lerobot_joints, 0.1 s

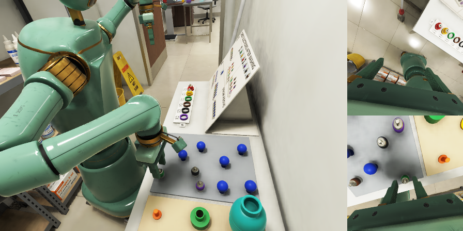R joints 131 100 -121 133 -131 107 -158, 352 -417 47, 1 0 -100, -38 -92 0, 39. L joints 144 58 -97 130 163 -119 113, 374 226 249, 0 0 -100, 0 -100 0, 110. Torso joints 194. Camera 410 -754 489, 2 79 -61, 99 -10 -11
{"right_j1.pos": 131.0, "right_j2.pos": 99.7, "right_j3.pos": -120.9, "right_j4.pos": 132.6, "right_j5.pos": -131.4, "right_j6.pos": 107.4, "right_j7.pos": -157.6, "right_grip.pos": 35, "left_j1.pos": 144.3, "left_j2.pos": 57.8, "left_j3.pos": -97.1, "left_j4.pos": 129.7, "left_j5.pos": 163.2, "left_j6.pos": -119.5, "left_j7.pos": 113.2, "left_grip.pos": 100, "t1.pos": 194.0}

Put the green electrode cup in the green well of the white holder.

{"right_j1.pos": 129.3, "right_j2.pos": 99.3, "right_j3.pos": -123.1, "right_j4.pos": 132.0, "right_j5.pos": -131.5, "right_j6.pos": 102.9, "right_j7.pos": -155.4, "right_grip.pos": 35, "left_j1.pos": 144.3, "left_j2.pos": 57.8, "left_j3.pos": -97.1, "left_j4.pos": 129.7, "left_j5.pos": 163.2, "left_j6.pos": -119.5, "left_j7.pos": 113.2, "left_grip.pos": 100, "t1.pos": 194.0}
